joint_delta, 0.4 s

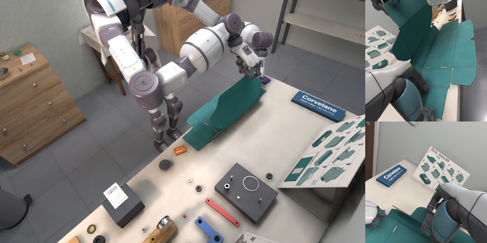R joints 93 22 -79 112 43 -100 86, 647 85 217, -3 0 -100, 100 -8 -3, 0, tips 27 55 128, 27 74 136, 9 56 79. L joints 33 42 -17 109 64 -74 -28, 618 256 22, 0 1 -100, -59 81 1, 46, tips 20 -25 152, 30 -90 153, 6 -94 154. Torso joints 512. Base. Camera 1032 -675 907, -49 41 -77, 73 67 -10

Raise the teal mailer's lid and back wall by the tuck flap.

R510494515443536524456500t499499500i499501500m500500499 L494496500491498512490506t501504501i500496501m500500500 T498 B500500500
